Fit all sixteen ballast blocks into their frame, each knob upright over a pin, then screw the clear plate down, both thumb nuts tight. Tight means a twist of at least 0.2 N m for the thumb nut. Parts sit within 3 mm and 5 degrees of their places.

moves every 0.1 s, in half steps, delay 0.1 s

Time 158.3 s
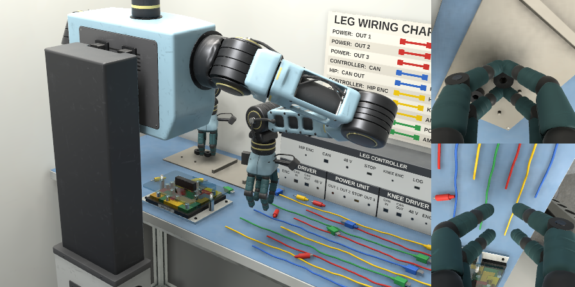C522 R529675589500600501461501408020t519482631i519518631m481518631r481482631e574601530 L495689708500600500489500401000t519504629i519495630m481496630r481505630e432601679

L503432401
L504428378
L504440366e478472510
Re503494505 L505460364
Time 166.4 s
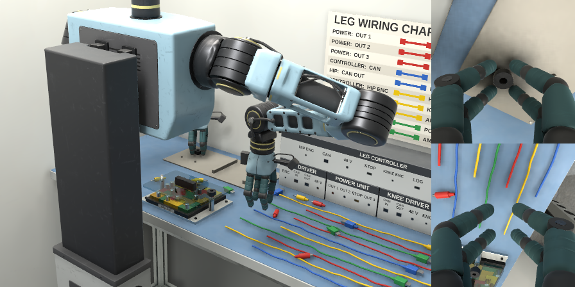C522 R527675590500600501468500405020t519482631i519518631m481518631r481482631e575601533 L487694721500600500489500401009t519512631i519487631m481487631r481513631e436603678

R422500568500416500500 Lt500494500i500505500m500505500r500495500
R405498584500396500500 Lt500494500i500505500m500505500r500495500
R400498592500386500500e459514653 Li500505500m500505500r500495500
R403500593503386501500e449502644 Li500505500m500505500r500495500
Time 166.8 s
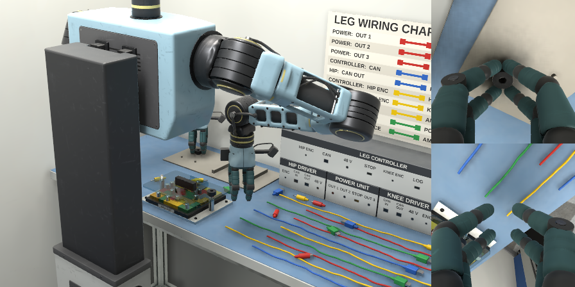C522 R510675607500600499535499406020t519482631i519518631m481518631r481482631e570606557 L487694722500600500489500401000t519506632i519491631m481492631r481508631e435603678

R411502586503394501500 Lt500494497i500507497m500508497r500492497
R432506567503416501500 Lt500484491i500523487m500523487r500477487
R455508546501442502500 Lt500475483i500535474m500535474r500466474
R476508523501470502500 Lt499474482i500537470m500537470r500463470
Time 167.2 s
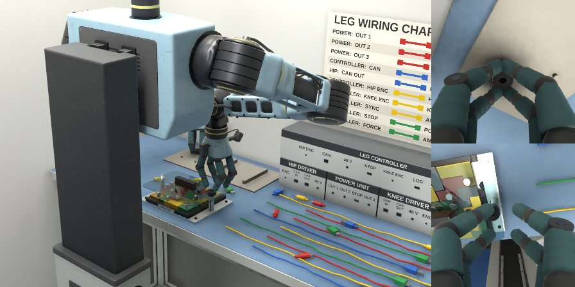C522 R499676619500600499575499434020t519482631i519518631m481518631r481482631e561606576 L487694722500600500489500401000t519503630i519494631m481495631r481505630e435603678

Li500537471r500464471
hold
R501500497503500501500 Lm500536471
L498494497
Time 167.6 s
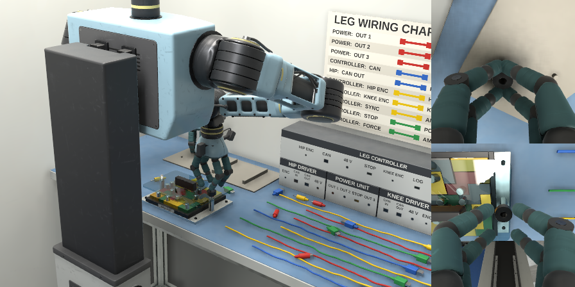C522 R498677619499600500576500436020t519482631i519518631m481518631r481482631e560606577 L487694721500600500489500401000t519503630i519494631m481495630r481504630e435603678

L498492497t500475483
L499484498
R501498497 L499478494500498500500
L494468481500488500500
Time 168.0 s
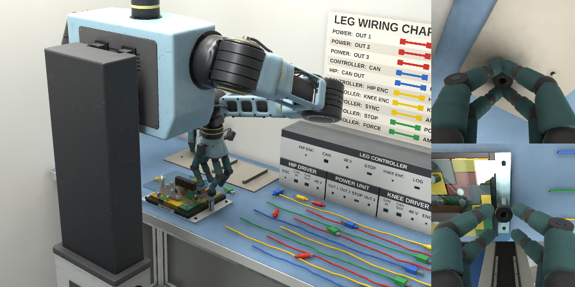C522 R498677620499600500576501436020t519482631i519518631m481518631r481482631e560606577 L487692721500600500490500400000t519503630i519494631m481495630r481504630e434601678

L485460458500474500500
L470444420500448500500
L458430386500424500500e394446517
L447436360498408501500e396452507
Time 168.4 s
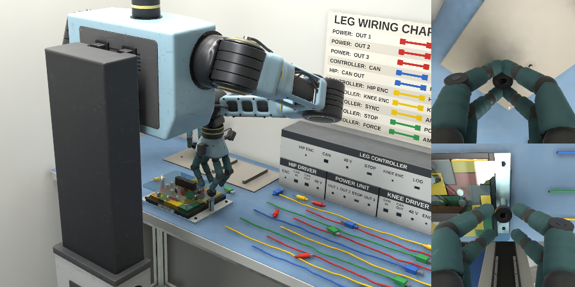C522 R498677620499600500576501435020t519482631i519518631m481518631r481482631e560606577 L483683710500600501517501401000t519503630i519494631m481495630r481504630e419594682

L447454348497400499500e410470496
L449478347496396500500e428486491
L453492350496396500500
L456498352497396502500
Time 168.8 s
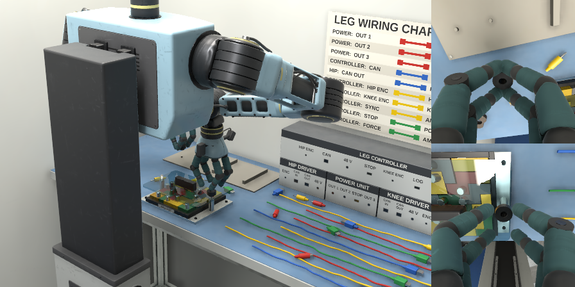C522 R498677619499600500576501435020t519482631i519518631m481518631r481482631e560606577 L473678684501600501572500430000t519503630i519494631m481495630r481504630e404590681

L457498354497396502500
L458500358498398501500
L459502369498404501500
L468506396498424501500
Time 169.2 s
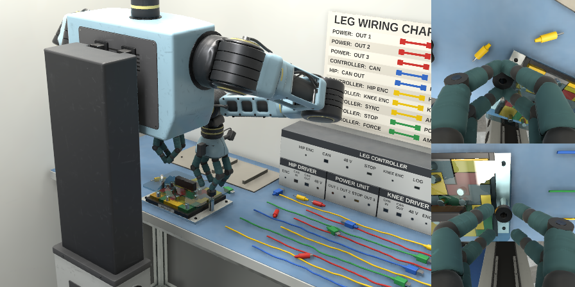C522 R498677619499600500576501435020t519482631i519518631m481518631r481482631e560606577 L464678657500600501600500492000t519503630i519494631m481495630r481504630e398593679

L480510429498448501500
L490510459498472501500
hold
hold
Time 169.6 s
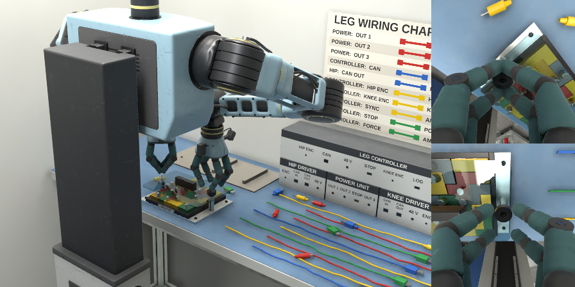C522 R498677620499600500576501435020t519482631i519518631m481518631r481482631e560606577 L463679650500600500600500510000t519503630i519494631m481495630r481504630e398596678

hold
L499498498
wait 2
R501500497
L503500498
hold
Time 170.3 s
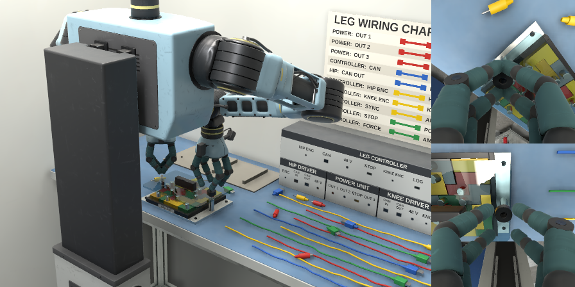C522 R498677619499600500576501435020t519482631i519518631m481518631r481482631e560606577 L463679650500600500600500509000t519503630i519494631m481495630r481504630e398596678

hold
hold
L498502497
L498506497501500497500
L498510497
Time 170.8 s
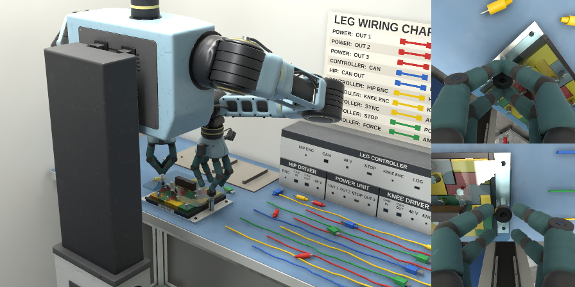C522 R498677619499600500576501435020t519482631i519518631m481518631r481482631e560606577 L463680650500600500600500509000t519503630i519494631m481495630r481504630e398596678

L498512497
L498514497
L499512498500506500500
L501508497500544500500e510494506
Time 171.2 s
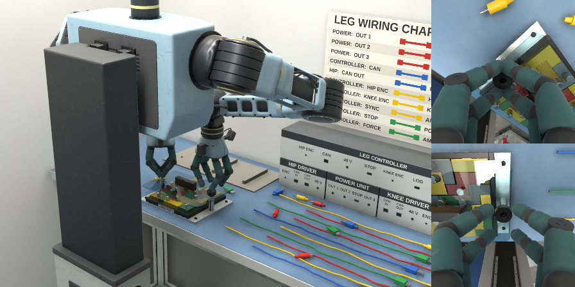C522 R498677619499600500576501435020t519482631i519518631m481518631r481482631e560606577 L462683650501600500600499506000t519503630i519494631m481495630r481505630e398597678

L501504497500586500500e514488508
L499500498500616500500
L499500498500618500500
L499500498500584500500
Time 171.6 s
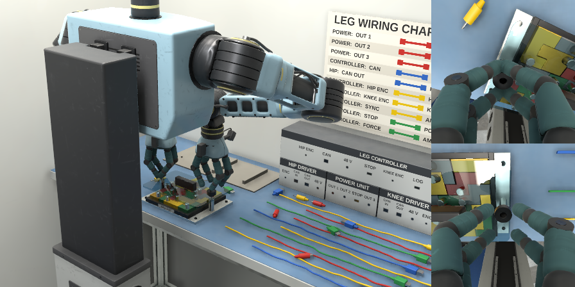C522 R498677619499600500576501435020t519482631i519518631m481518631r481482631e560606577 L463683650500600499587499450000t519503630i519494631m481495630r481505630e400595679

hold
hold
L499500498500502500500
hold
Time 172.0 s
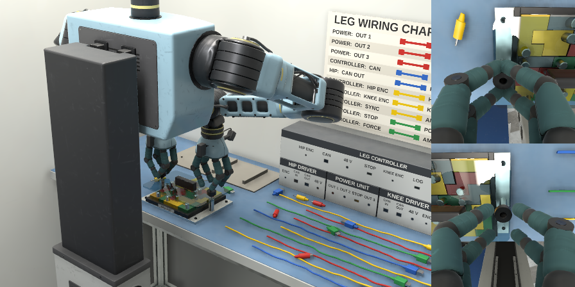C522 R498677619499600500576501435020t519482631i519518631m481518631r481482631e560606577 L463683650500600499576499435000t519503630i519494631m481495630r481505630e400594679

hold
R501500497500498500500t500497500i500503499m500503500r500497500 Lt499476484i500536472m500535472r500465472
L501498497500498500500t499485490i500527482m500525482r500475482
Ri500502500 Lt499503498i500505495m500503495r500497495
R501498497500502500500 L499500498500500500500t499516501i500488500m500486500r500514500
Lt500517502i500485501m500484501r500516501
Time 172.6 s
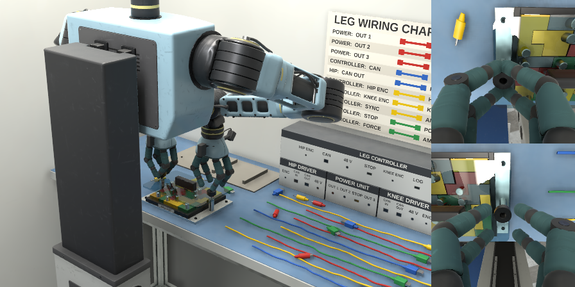C522 R498677619499600500577501436025t519479631i519521631m481520631r481480631e561606577 L462683650500600499577499436000t519508629i519493629m481493629r481507629e400594679

R501500497 L501498497i500485502
R499510498 Li500492501
R499520498
R499528498
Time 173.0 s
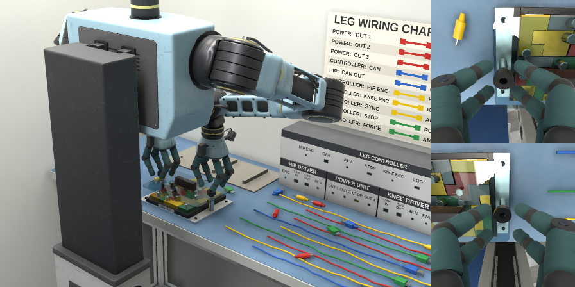C522 R498678619499600500576501435025t519479631i519521631m481520631r481479631e560607577 L463683650500600499576499436026t519521631i519479631m481480631r481521631e400594679

R503530498 L503500498
R527524507 L526500508
R549516520 L547502521
R542506533 L541500534
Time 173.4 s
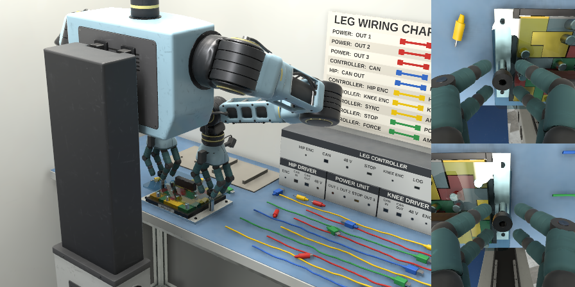C522 R502683621499600500576501436025t519479631i519521631m481520631r481476632e561607576 L466683651500600499576499436026t519521631i519479631m481477631r481521631e404595680

R520504539 L520500539
R490502527r500506499 L491500528m500506499
R466498508 L467498507502500499500m500503500
R451498480r500501500 L451498480m500501500e466488492
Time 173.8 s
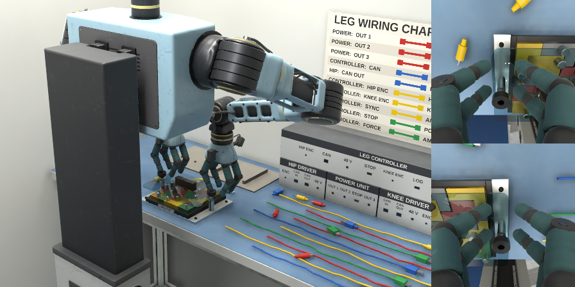C522 R504684627499600500576500435025t519479631i519521631m481520631r481479631e558608578 L468683657500600499576499436026t519521631i519479631m481479631r481521631e402594680

R450498457 L450498457
R446500441 L447500443r500494499
R449498439m500491499 L449500439r500490499
R468498445m500496500 L468500445r500495499
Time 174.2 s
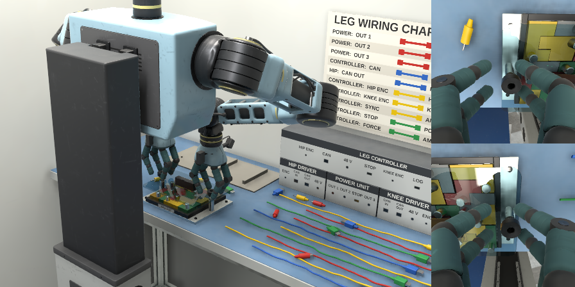C522 R495683620500600501576501435028t519479631i519523632m481523631r481479631e557610579 L459683650501600500577499436028t520523632i519479631m481479631r481523631e396593678

R486500448m500499500 L485502446t499494499r500499500
R511500466i500492498 L511500466t499493498
R534500487i500497499 L533500486t499497499
R547500514i500499500 L547500514
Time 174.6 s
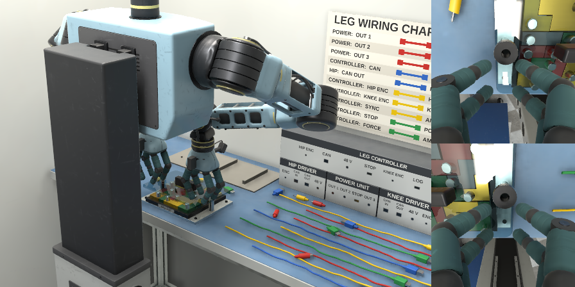C522 R493683612500600501576501436025t519479631i519521631m481521631r481479631e559610575 L457683643501600500576499436026t519521631i519479631m481479631r481520631e400596678

R551500537 L551500537t500501500
R556502553 L554498554i500505499
R555502556t501508499 L552500555i500509498
R533500550 L532498551i500505499
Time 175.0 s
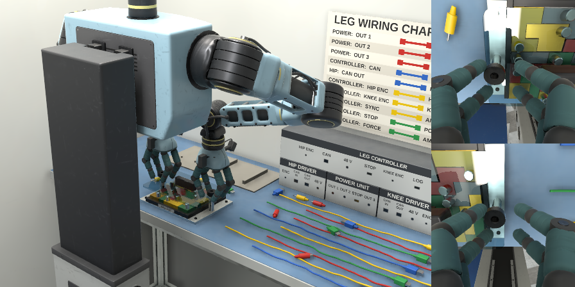C522 R502683620499600500577501436026t519478631i519521631m481521631r481472632e561607575 L466684650499600499577500436027t519521631i519478631m481473632r481521631e405596680

R514500548t500501500 L514498548i500501500
R487500530r500510498 L488500532m500509498
R464498509t500499500r500504499 L467498510m500504499
R451498480r500501500 L451498480m500501500
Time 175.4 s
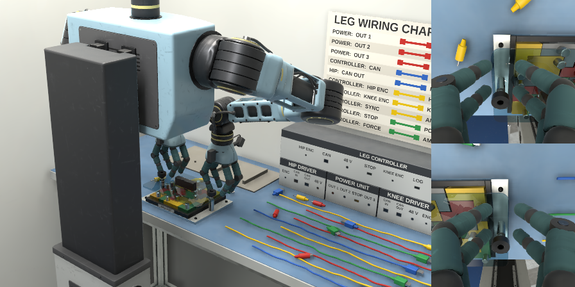C522 R503684627499600500576500435025t519479631i519521631m481521631r481480631e558608579 L467684657500600499576499435026t519521631i519479631m481479631r481521631e402594680

R449498455 L449498455e470494492
R446498441 L446500441
R449498439m500492499 L449500439r500491498
R469500446 L468500445
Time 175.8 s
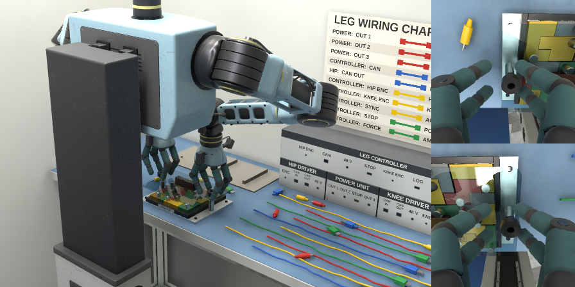C522 R495683619500600501576500435032t519479631i519527633m481522631r481479631e557610579 L459683649501600500576499436031t520526632i519479631m481479631r481522631e396593678

R486500448m500499500 L484502447t499494499r500499500
R511500466i500492498 L511500466t499493499
R534500487i500497499 L533500486
R548502516i500499500 L548500516t499500500
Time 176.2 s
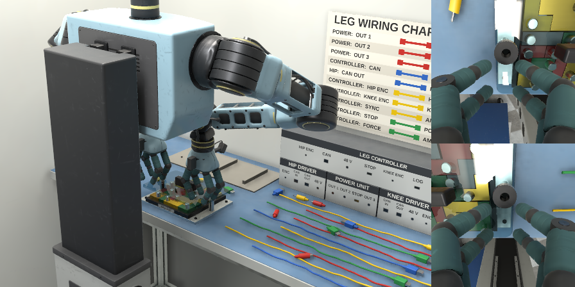C522 R494683612500600501576501436025t519479631i519520631m481521631r481479631e559610575 L458683642501600500576499436025t518520631i519479631m481479631r481521631e399596678

R549500534i500501500 L548500535t500501500
R540500533 L538498534
Rt500508499 Li500509499
Rt500507499 Li500507499
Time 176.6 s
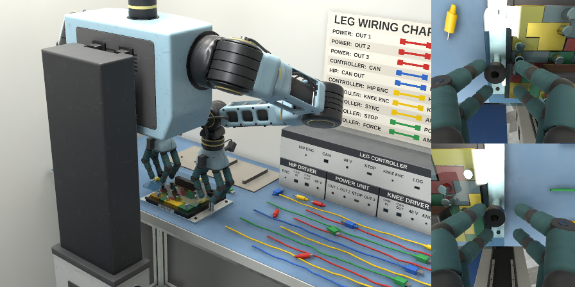C522 R501684617499600500577501436028t519477631i519521631m481521631r481479631e561608574 L464684648500600499577499436029t518521631i519476632m481479631r481521631e404596680

Rt500502500 Li500502500
Rt500499500
Rr500502499 Li500499500
R499500498
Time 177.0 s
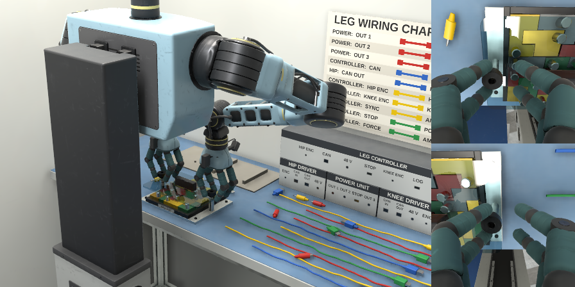C522 R501684617499600500576501435025t519479631i519521631m481521631r481478632e561608574 L465683648500600499576499435025t518521631i519480631m481479631r481521631e404596680

hold
R499500498
R499500498 Li500499500
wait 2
R516500516 L517500518
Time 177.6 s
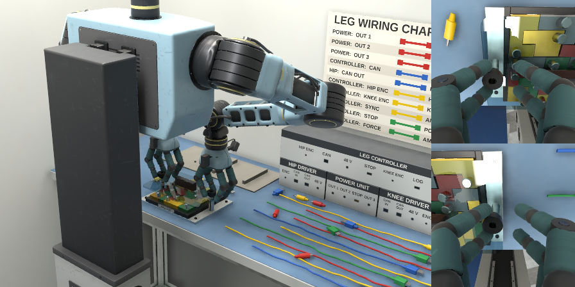C522 R501684617499600500576501435026t519479631i519521631m481521631r481479631e561608575 L465683648500600499576499435026t518521631i519479631m481479631r481521631e403596680

R530498536r500501500 L530502536
R529498550 L529500550
R516500553 L518502552m500506499
R494502534r500508498 L494502534m500508498
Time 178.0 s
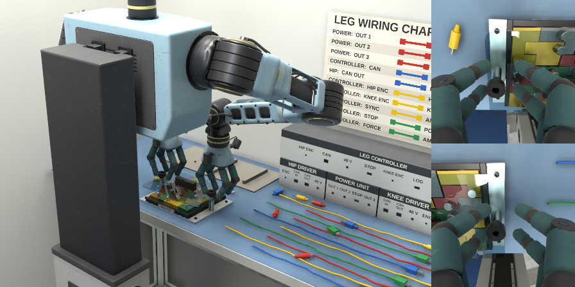C522 R504683623500600500577500436026t519479631i519521631m481521631r481475632e560607577 L468684654500600499577499436026t518521631i519479631m481475632r481521631e405595680

R468500509r500503499 L468500509m500504499
R452498477 L450496478m500501500e463488491
R446496455501500497500r500499501 L446496455e470492492
R444498442 L446500441m500499500
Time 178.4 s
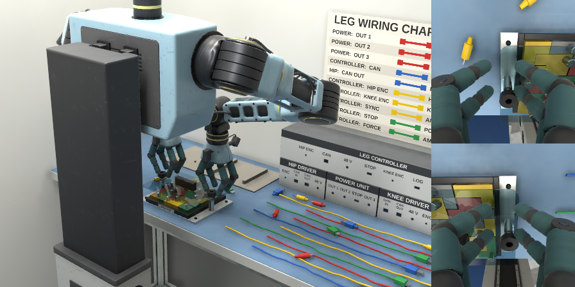C522 R499684623500600500577500436026t519479631i519521631m481528632r481480631e557608579 L463684654501600500577499436026t518521631i519479631m481480631r481528633e399593679

R448500442m500491498 L450500441501502502500r500491498
R471500445m500496499 L469500446r500496499
R486500448i500492499 L485502449t499494499
R512500465i500491499 L510500465t499493499
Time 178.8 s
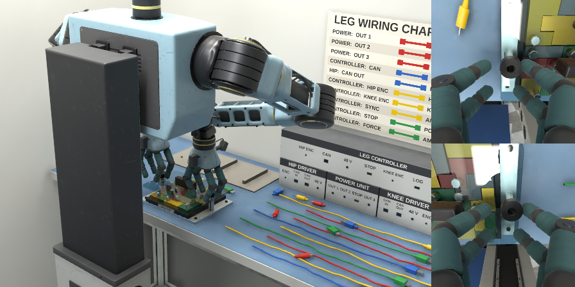C522 R492684614500600500576500435029t519479631i519524632m481521631r481479632e557611578 L457684645500600500576500435028t519523631i519479631m481479631r481521631e397595678

R531500487i500496499m500501500 L533500486t500497500
R548502516i500499500 L547500514t501500500
R551500537 L552500539t500501500
R556500553i500501500 L553500552i500505499
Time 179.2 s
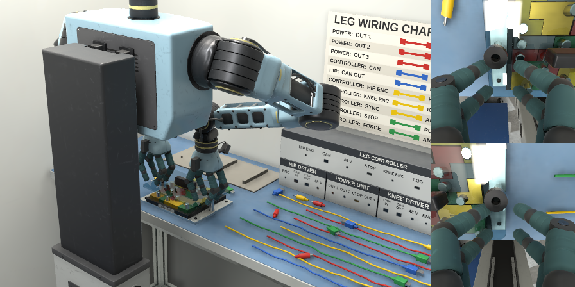C522 R498684615500600500577500436031t518473632i519520631m481521631r481479632e560609575 L462684645500600500576500435033t519520631i519471632m481479631r481521631e403596679

R553502557t501508499 L552500555i500509498
R532500551 L532498551i500505499
R514500548t500501500r500507498 L514498548i500502500m500507499
R487500530r500509498 L487498530m500509499
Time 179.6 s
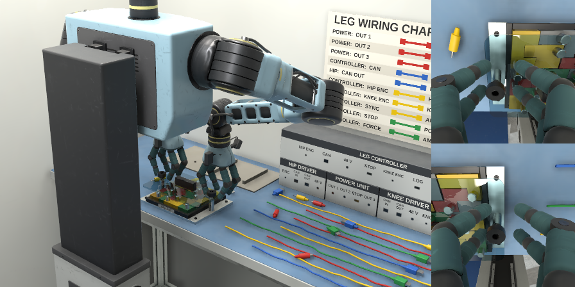C522 R504684624500600499576499436024t519480631i519521631m481521631r481474632e560607577 L468684654500600500576500435025t518521631i519479631m481474632r481521631e406595680

R466498508t500499500r500504499 L467498510i500499500m500504500
R453498479r500501500 L452498481m500501500
R449498455r500499500 L447498456
R446500441m500494499 L445500440m500499500e473498490
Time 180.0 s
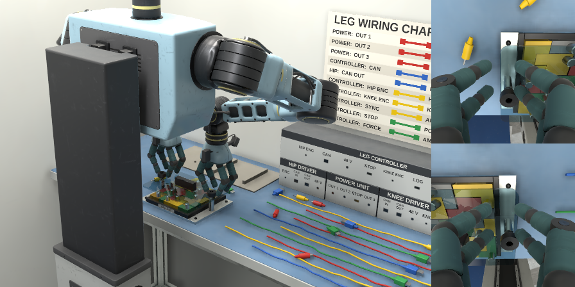C522 R500684625500600500576499435025t519479631i519521631m481528632r481480631e557608580 L464684656501600500576500435026t518521631i519479631m481480631r481528632e399594679

R447498440m500491499 L448500438r500491498
R469500446m500495499 L468500445r500496499
R486500448i500493499m500499500 L485502449r500499500
R512500465i500491498 L511500466t499493499
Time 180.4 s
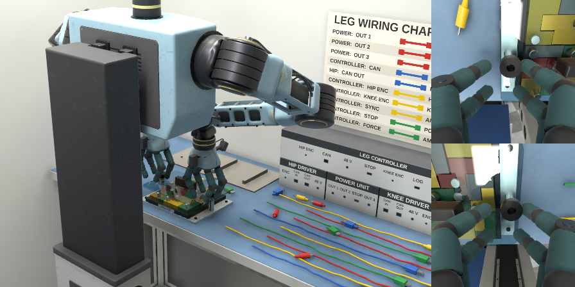C522 R492684615500600500576500436030t519479631i519526632m481520631r481479631e557610578 L457684645500600500576500435029t519524632i519479631m481479631r481521631e397595678

R533500486i500496499 L533500486t500498500
R548500516i500499500 L547500514
R551500537 L551500537
R554500554 L554500554i500505500
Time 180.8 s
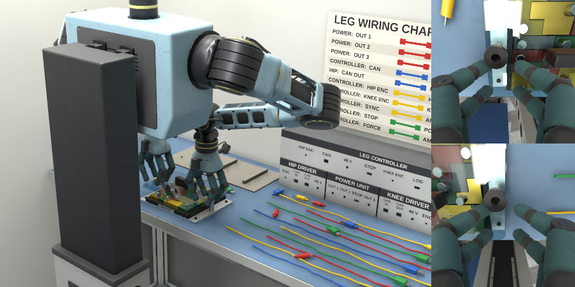C522 R498684615500600500577500436031t518473632i519521631m481521631r481479631e560608575 L462684645500600500576500435033t518520631i519472632m481479631r481521631e403597679

R553502557t501508498 L552500555i500509499
R534500552t500504499 L532498551
R515500547t500501500r500506499 L514498548i500501500m500507499
R487500530r500509499 L487498530m500509498
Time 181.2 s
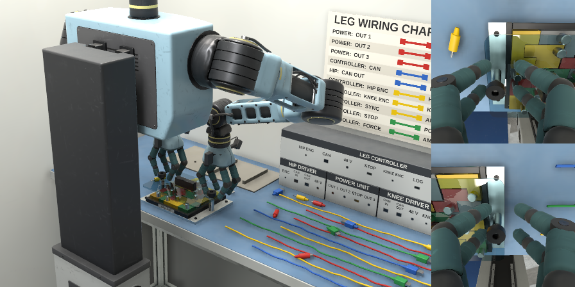C522 R504684624500600499576499436024t519480631i519521631m481521631r481474632e560607577 L468684654500600500576500435025t518521631i519480631m481474632r481521631e405595680

R464498509t500499500r500504499e478500526 L467498510m500504499
R451498480r500501500 L451498480m500501500
R448498458 L448498458
R446498441501500502500 L446500441e472498491
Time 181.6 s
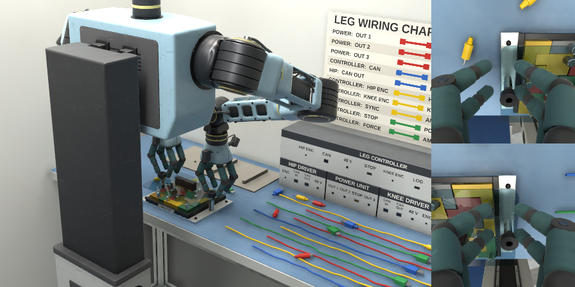C522 R500684625501600500576499436025t519479631i519521631m481528632r481480631e557607580 L464684655500600500576500435025t518521631i519479631m481480631r481528632e399594679

R449498439m500491498 L449500439r500491498
R468500445 L468500445r500495499
R485500446m500498500 L484502447r500499500
R511500466i500492498 L507502464t499494498
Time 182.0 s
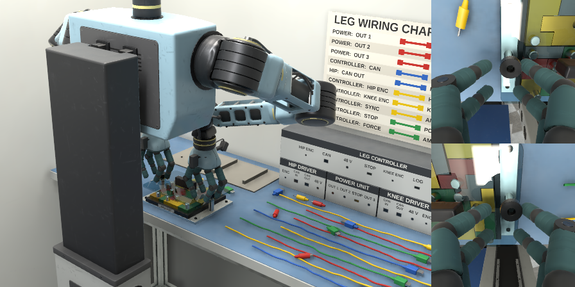C522 R492684614500600500577500436028t519479631i519523632m481520631r481479631e557609579 L457684645500600500576500435027t519523632i519479631m481479631r481520631e396595677

R531500487i500497499m500501500 L533500486t500498499
R548502516 L547500514
R549500534 L549500534
R540500533 L538498534i500504499
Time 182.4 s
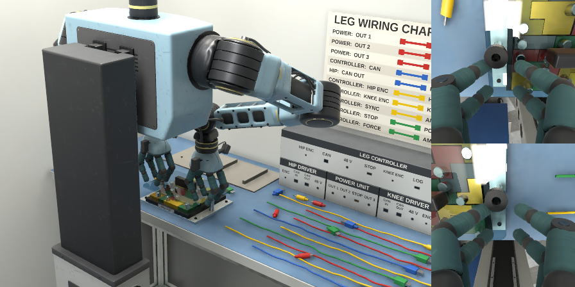C522 R498684615500600500577500436032t518473632i519521631m481521631r481479631e561607576 L462684645500600500576500435033t519520631i519472633m481479631r481521631e403597679

Rt500508499 Li500509498
Rt500506499 L508498502i500508498
Rt500502500 Li500503499
Rt500499500 Li500499500
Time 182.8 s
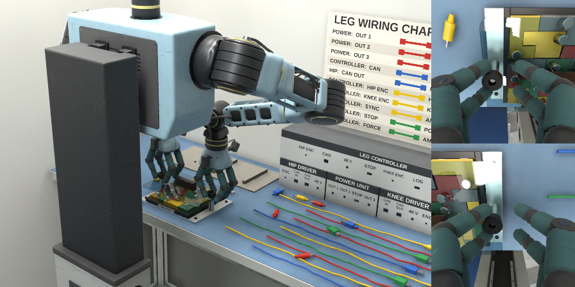C522 R501684617500600500576500436024t518480631i519521631m481521631r481478631e561607576 L465684648500600500576500435025t519520631i519480631m481478631r481521631e404597679

R499500498
hold
R509500508 L509498508
R525500527 L525498527
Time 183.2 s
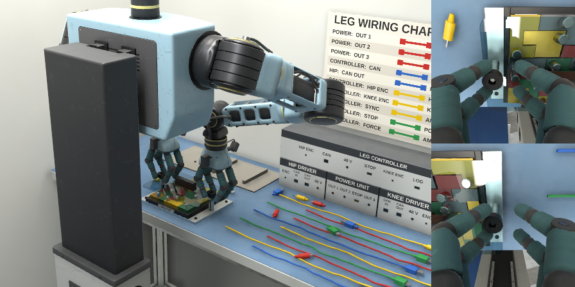C522 R501684618500600500577500436025t519479631i519521631m481521631r481479631e561607576 L465684648500600500576500435025t519520631i519479631m481479631r481521631e404597679

R528500544 L529498543
R524502553 L525498555
R505502545r500508498 L507500544m500507498
R481500523 L481500523500498500500
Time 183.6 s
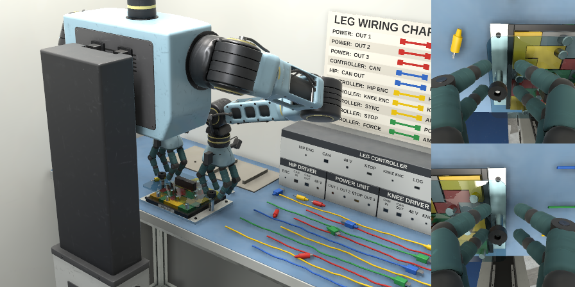C522 R504684625500600500577500436025t518479631i519521631m481521631r481477632e560606578 L468684655500600500576500435026t519520631i519479631m481477632r481521631e405595680

R459498493r500502499 L458498492m500502500
R447496464 L447498464m500500501e466490492
R446498446r500499500 L447498448
R445500440m500492499 L446500441r500492498
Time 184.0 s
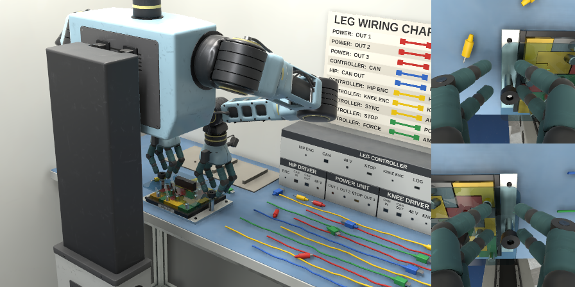C522 R499684624500600500577500436025t518479631i519521631m481529632r481480631e557608580 L463684654500600500577500436026t519520631i519479631m481479631r481528633e398594679

R458500443m500492499 L458500443m500500499r500492498
R474500443m500497499 L476502442t499498500m500500499r500497499
R497498455i500491499m500499500 L495502455t499493499r500499500
R522498474i500494499 L520500475t499494499r500501500
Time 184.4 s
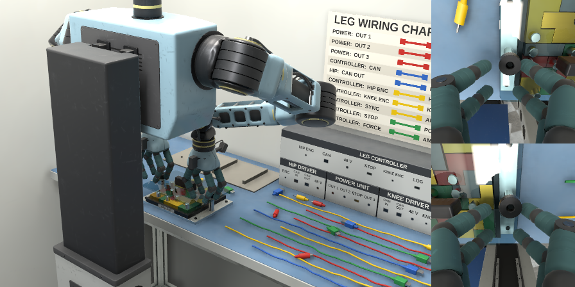C522 R492684614500600500577500436028t518479631i519524631m481520631r481479631e557609579 L457684645500600500577500436028t519523631i519479631m481479631r481520631e397596677

R540500502i500498499m500501500 L541500499t500499500
R552502530i500501500 L551500528
R553502548i500501500 L554498545i500501500
R557502555t501506499 L555500556t500501500i500507499
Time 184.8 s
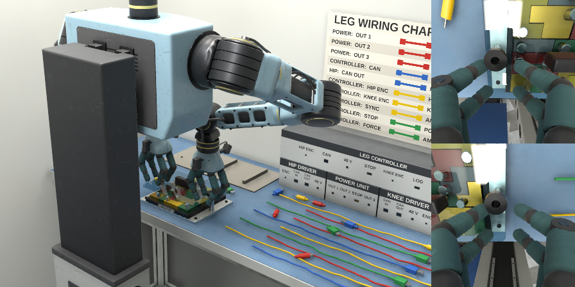C522 R499684617500600500577500436030t518474632i519521631m481521631r481479631e561607576 L463684647500600500577500436031t519520631i519473632m481479631r481521631e403597679

R543500551t501506499 L544498553i500507499
R524498551t500502500r500502500 L524496553i500503500
R501500541r500508499 L502498540i500501500m500509499
R475500521t500499500r500506499 L475500521
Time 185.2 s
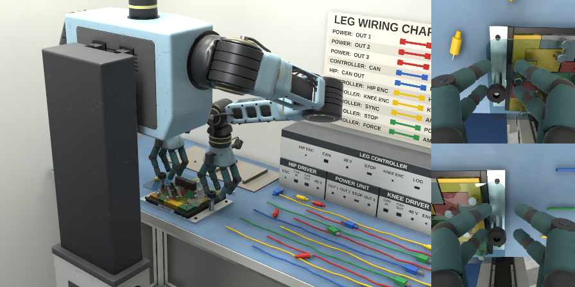C522 R504684625500600500577500436025t519480631i519521631m481521631r481476631e560606578 L469684655500600499577500436026t519521631i519480631m481476631r481521631e405595680

R458498494r500502500 L458498494m500502500
R449498467 L449498467
R451498450 L451498450e474496492
R451498447m500492499 L451500447r500492499
